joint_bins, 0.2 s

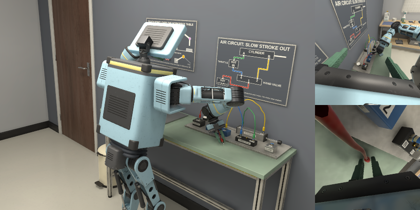R joints 102 44 -123 111 63 -87 32, 409 -331 22, 7 -50 -86, 66 -63 42, 21. L joints 81 55 -23 122 -70 66 -17, 390 159 498, 34 -88 -32, -93 -26 -26, 110. Torso joints 498. Base. Camera -1138 -1263 812, 68 66 -31, 70 -71 2

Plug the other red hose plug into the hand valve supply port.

128 128 128 127 129 128 129 1 128 128 128 128 128 128 128 255 128 128 128 128
